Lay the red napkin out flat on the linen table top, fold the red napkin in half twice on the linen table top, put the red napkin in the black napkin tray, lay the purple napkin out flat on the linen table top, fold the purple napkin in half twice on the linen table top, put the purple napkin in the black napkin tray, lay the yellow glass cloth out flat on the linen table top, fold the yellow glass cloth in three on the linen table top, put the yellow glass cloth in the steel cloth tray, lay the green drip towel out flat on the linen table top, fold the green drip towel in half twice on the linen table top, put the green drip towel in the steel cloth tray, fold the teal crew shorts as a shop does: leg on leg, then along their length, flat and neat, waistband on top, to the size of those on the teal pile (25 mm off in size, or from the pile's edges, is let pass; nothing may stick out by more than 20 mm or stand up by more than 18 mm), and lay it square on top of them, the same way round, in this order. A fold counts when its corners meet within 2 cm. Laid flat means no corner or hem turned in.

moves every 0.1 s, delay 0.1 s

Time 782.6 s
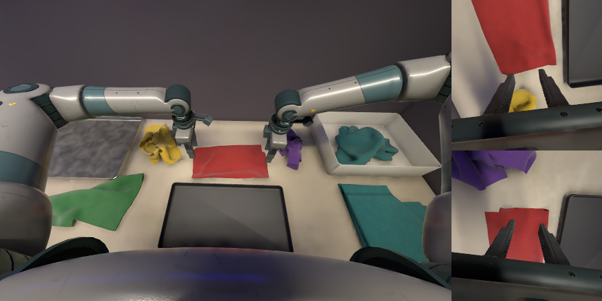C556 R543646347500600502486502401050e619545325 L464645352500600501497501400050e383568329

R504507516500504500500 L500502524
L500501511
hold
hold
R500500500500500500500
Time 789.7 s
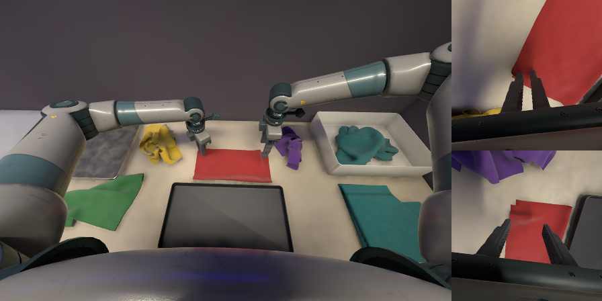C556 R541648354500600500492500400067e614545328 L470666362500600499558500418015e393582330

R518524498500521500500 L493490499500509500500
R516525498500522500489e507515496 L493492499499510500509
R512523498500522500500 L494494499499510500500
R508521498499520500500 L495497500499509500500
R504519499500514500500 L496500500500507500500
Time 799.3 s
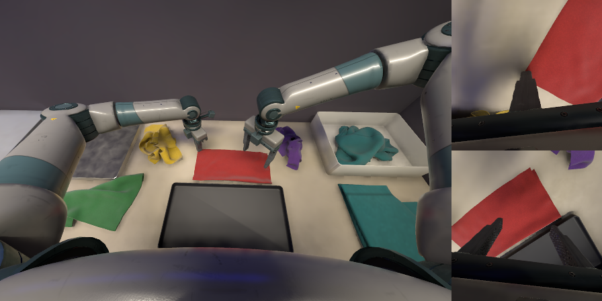C556 R529641340500600500569500427100e606538332 L465669368500600500560500420000e392583329

L501480497500514500521
L501481497500518500500
L502482496500520500514
L502482495500521500500
L503482493500521500514
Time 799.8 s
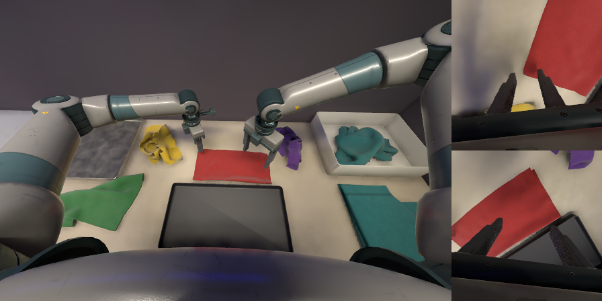C556 R529642340500600500569500427100e606538332 L466662367500600500539500408044e390578331

L504483492500521500500
L505484491500521500515
L506484491500521500500
L506484491500520500507
L505486491499517500500
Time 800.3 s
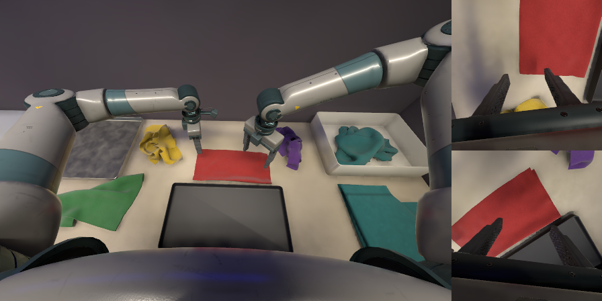C556 R529642340500600500569500427100e606538332 L467656365500600500513500401080e390574332

L504489492499514500500
hold
L502496497500504500500
hold
L500499499
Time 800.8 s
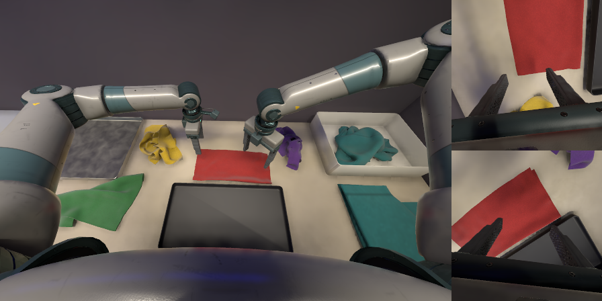C556 R529642340500600500569500427100e606538332 L469652363500600500497500400080e390572332

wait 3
R500500498500498500496 L501499497500504500497
R500501497500496500487 L501499495500508500491
R500502496500493500500 L502499492500514500500
R500503495500491500491 L503499490501518500493
R500504494500489500500 L504499489501521500500
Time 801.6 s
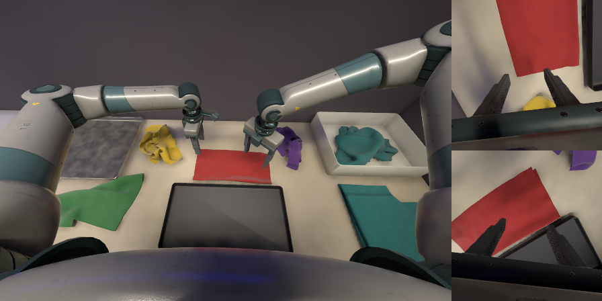C556 R529643339500600500572500431078e606538332 L469652361500600500487500401064e390572332

R501504494500489500492 L504499487500522500494
R501505493500489500500 L504499487500523500500
R501506493500489500491 L505499486500523500494
R501507493500489500500 L505499486500523500500
R501507493500488500491 L505500485500522500493e503496503
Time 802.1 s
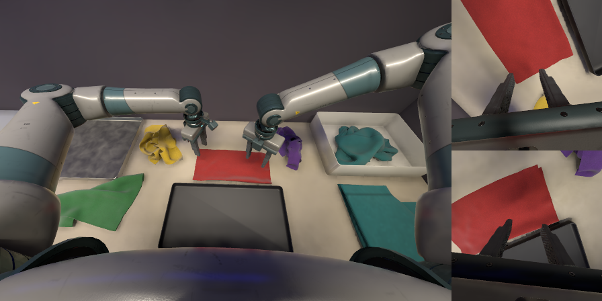C556 R529645337500600500582500443061e606540332 L471652356500600500456500410052e390571332

R500507494500488500500 L505500484500522500500
R500507493500489500492 L506499483500522500494
R500508493500489500500 L506498483500523500500
R501508493500489500491 L506499482500523500494
R501509493500489500500e496504502 L507499482500523500500
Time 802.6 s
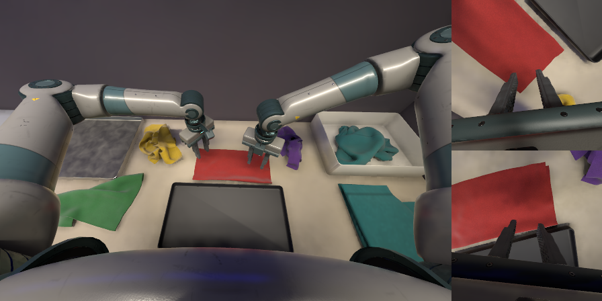C556 R530647335500600500590500457035e605541333 L473652350500600500430500429033e391569333

R500509493500489500493 L507499482500523500495
R500510492500489500500 L507499481500523500500
R500510492500488500496 L507501481500522500495
R500510492500488500500 L507503481500522500500
R500511492500488500495 L508506480500522500496
